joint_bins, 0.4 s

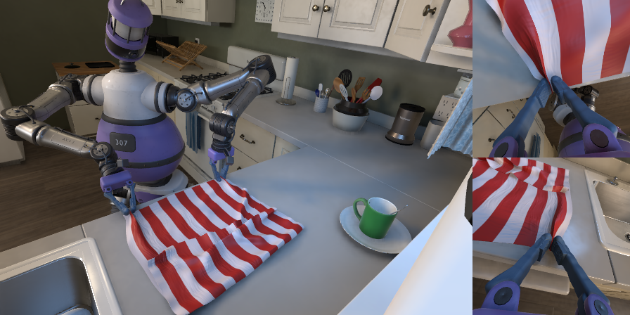R joints 84 -2 -100 83 27 -41 -108, 539 222 932, 60 65 -47, 73 -68 0, 2. L joints 17 118 -31 130 104 -64 70, 297 452 928, 0 0 -100, 71 -71 0, 2. Torso joints 189. Camera 1100 587 1471, -87 -9 -49, -14 99 7

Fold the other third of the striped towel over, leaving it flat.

127 126 128 127 127 127 129 2 125 125 132 127 126 126 131 1 128
